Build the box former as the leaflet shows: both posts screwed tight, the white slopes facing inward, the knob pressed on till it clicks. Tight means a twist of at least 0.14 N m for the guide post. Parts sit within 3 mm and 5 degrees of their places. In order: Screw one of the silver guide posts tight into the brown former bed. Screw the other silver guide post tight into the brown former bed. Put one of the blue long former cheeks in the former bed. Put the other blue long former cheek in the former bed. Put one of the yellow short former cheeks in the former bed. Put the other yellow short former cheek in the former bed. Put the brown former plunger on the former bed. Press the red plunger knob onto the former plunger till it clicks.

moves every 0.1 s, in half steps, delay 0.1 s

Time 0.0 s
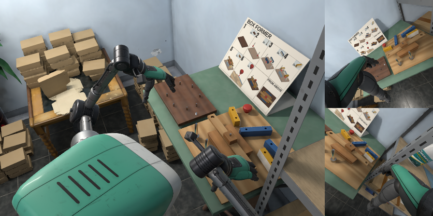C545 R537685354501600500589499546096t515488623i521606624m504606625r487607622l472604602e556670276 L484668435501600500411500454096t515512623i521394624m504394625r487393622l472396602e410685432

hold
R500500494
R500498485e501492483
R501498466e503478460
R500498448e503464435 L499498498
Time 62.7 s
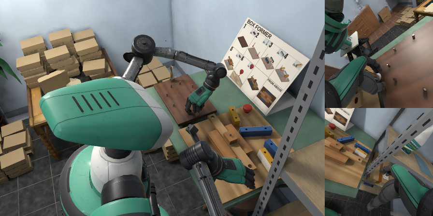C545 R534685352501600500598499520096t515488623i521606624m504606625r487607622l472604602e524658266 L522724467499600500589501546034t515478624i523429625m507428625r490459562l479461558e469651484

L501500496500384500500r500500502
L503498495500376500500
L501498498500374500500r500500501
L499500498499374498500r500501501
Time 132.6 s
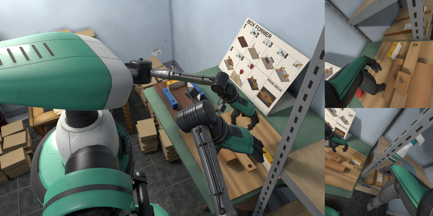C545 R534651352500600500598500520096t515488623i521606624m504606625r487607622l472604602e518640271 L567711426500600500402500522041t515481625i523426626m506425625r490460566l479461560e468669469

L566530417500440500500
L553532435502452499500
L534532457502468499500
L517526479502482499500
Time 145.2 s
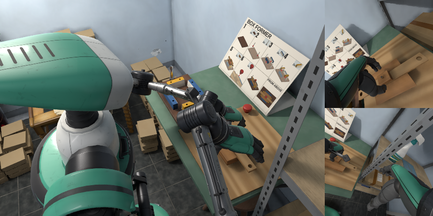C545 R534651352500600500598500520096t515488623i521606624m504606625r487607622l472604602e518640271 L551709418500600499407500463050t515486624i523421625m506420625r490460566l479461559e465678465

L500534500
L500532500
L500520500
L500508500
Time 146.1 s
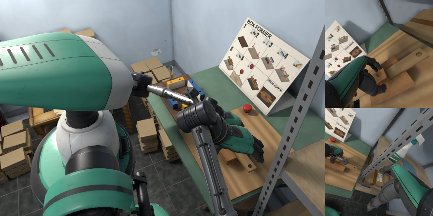C545 R534651352500600500598500520096t515488623i521606624m504606625r487607622l472604602e518640271 L551715419500600499407500463048t515485624i523422625m506421625r490460566l479461559e463680464

Lt500496499i500501500m500501499
Lt501488497i500505499m500504498r500499498l500500498
Lt502477493i499511497m500510496r500500497
L500500500t503472491i498514497m499514496l501500497
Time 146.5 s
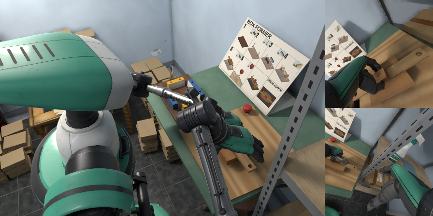C545 R534651352500600500598500520096t515488623i521606624m504606625r487607622l472604602e518640271 L551716419500600499407500463030t515475624i524430625m506429624r490460565l478461558e463680464

Lr500500497
Lt503472490i498515496m499514495r500500497l501499498
Lr500500497l501499498
L500494500r500500497l500500498
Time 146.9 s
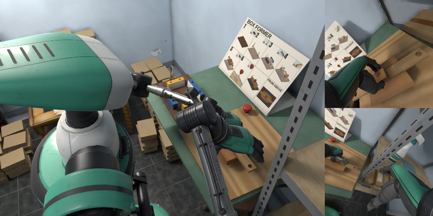C545 R534651352500600500598500520096t515488623i521606624m504606625r487607622l472604602e518640271 L551716418500600499407500463028t515474624i523431625m506431625r490460561l479460555e463680464

L500484500l500500498
L500466500r500499497l500500498
L502446499t503473491i499514496l500499498
L500444500t502474491m500513495
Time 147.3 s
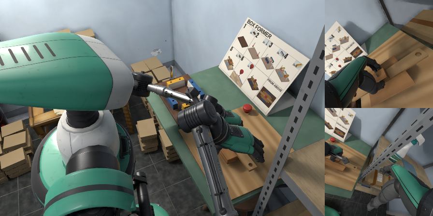C545 R534651352500600500598500520096t515488623i521606624m504606625r487607622l472604602e518640271 L551712419500600499407500463028t515474624i523431625m506431625r491460558l479460553e463679464

L499450498t502475492i499513497m500512496r499499499l500499499
L500466500t502476492l500499499
Li499512497r499499499
Lt502477493m499511496r500499499
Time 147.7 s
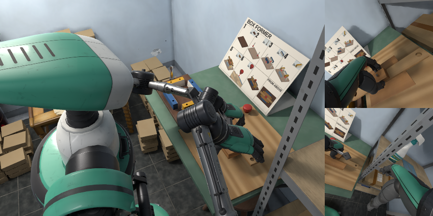C545 R534651352500600500598500520096t515488623i521606624m504606625r487607622l472604602e518640271 L551704419500600499407500462029t515474624i523431625m506430625r490459557l478459552e466677465

Lt502478493r500498499
Li499511497
Lt501479494m500510497
L497492503
L493486510e495488512
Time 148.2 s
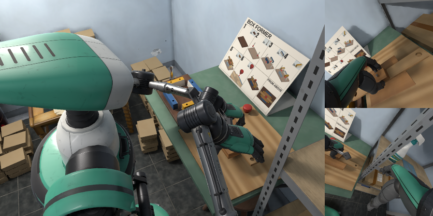C545 R534651352500600500598500520096t515488623i521606624m504606625r487607622l472604602e518640271 L551704419500600499407500463029t515474624i524431625m506430625r490457556l478458551e466677465

L488476522e487482520
L483466534e480478526
L474454547e470474535
L466446557t502480494
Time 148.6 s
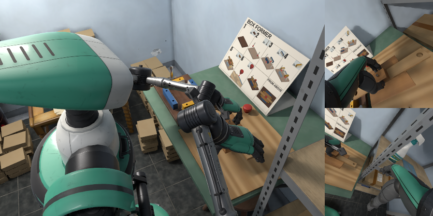C545 R534651352500600500598500520096t515488623i521606624m504606625r487607622l472604602e518640271 L549700424500600499407500463029t514474624i524431625m506430625r490457556l478458551e463674468

L461438569i499510497
L458436578
L455438585
L452446588
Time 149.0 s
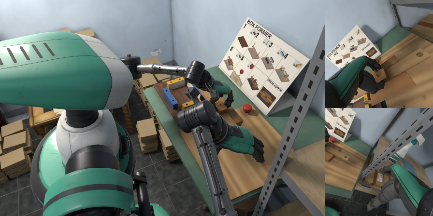C545 R534651352500600500598500520096t515488623i521606624m504606625r487607622l472604602e518640271 L541689438500600499407500463029t514474624i524431625m506430625r490457556l478458551e454667477

L449456593t503478494m500511496
L449464593
L452476588
L456484581
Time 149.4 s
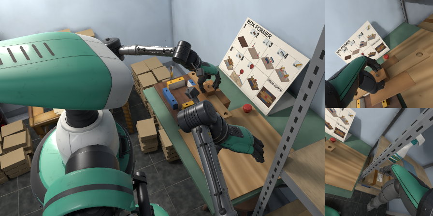C545 R534651352500600500598500520096t515488623i521606624m504606625r487607622l472604602e518640271 L531681457500600499407500463029t515474624i524431625m507430625r490457556l478458551e436651486

L456490579t502480494e419318492
L453494586
L448502598
L446512598499498498500
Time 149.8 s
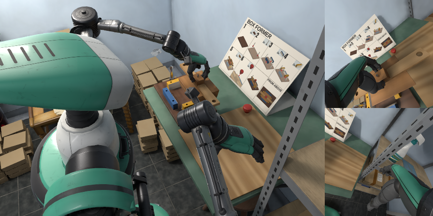C545 R534651352500600500598500520096t515488623i521606624m504606625r487607622l472604602e518640271 L523681473500600499407500463029t515474624i524431625m507430625r490457556l478458551e420619486

L449524591
L454536579
L462542565
L472542549
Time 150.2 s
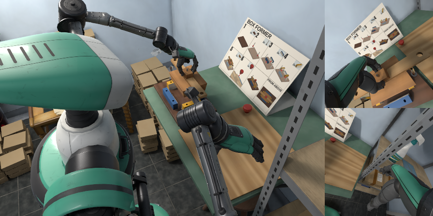C545 R534651352500600500598500520096t515488623i521606624m504606625r487607622l472604602e518640271 L514686489501600499407500462029t515474624i524431625m507430625r490457556l478458551e412607480

L480538533
L486532518
L493520510
L497510503
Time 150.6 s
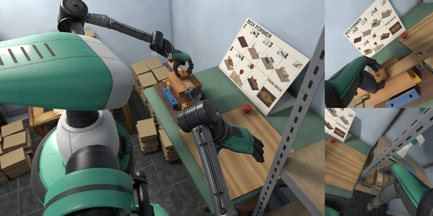C545 R534651352500600500598500520096t515488623i521606624m504606625r487607622l472604602e518640271 L509695497501600499407500462029t515474624i524431625m507430625r490457556l478458551e412607480

L500500500
L499498498
hold
hold
hold
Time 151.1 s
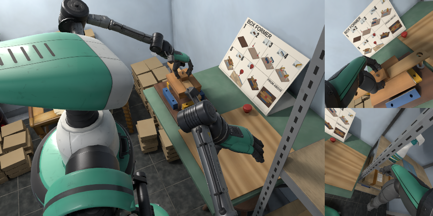C545 R534651352500600500598500520096t515488623i521606624m504606625r487607622l472604602e518640271 L509697498501600499407500462029t515474624i524431625m507430625r490457556l478458551e412608481

hold
hold
L499494496
hold
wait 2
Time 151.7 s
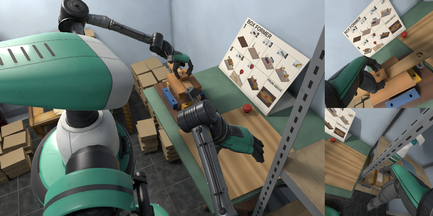C545 R534651352500600500598500520096t515488623i521606624m504606625r487607622l472604602e518640271 L509697497501600499407500462029t515474624i524431625m507430625r490457556l478458551e412608481

L500496500501498502500
L500498500501496502500
L501502498
L501506498
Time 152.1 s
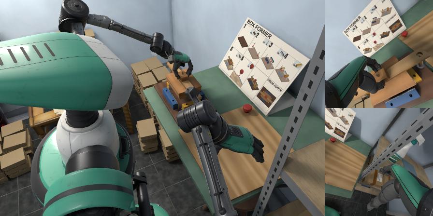C545 R534651352500600500598500520096t515488623i521606624m504606625r487607622l472604602e518640271 L509697498500600499408499461029t515474624i524431625m507430625r490457556l478458551e412608481

L499512498501500502500
L500514500
L499512498
L499508498
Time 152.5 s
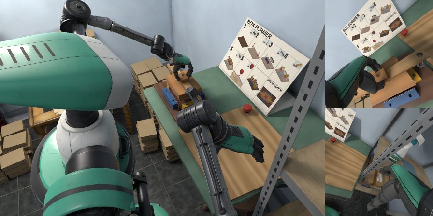C545 R534651352500600500598500520096t515488623i521606624m504606625r487607622l472604602e518640271 L509700497499600499408499460029t515474624i524431625m507430625r490457556l478458551e413610482

Lt503480494i498510498
hold
hold
L500502500
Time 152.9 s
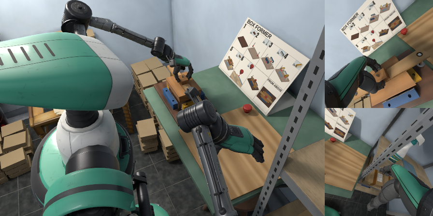C545 R534651352500600500598500520096t515488623i521606624m504606625r487607622l472604602e518640271 L509701497499600499408499461029t515474624i524431625m507430625r490457556l478458551e414611482

L498512501
L498526499t503481495i499509498m499510496
L499534498
L499536498
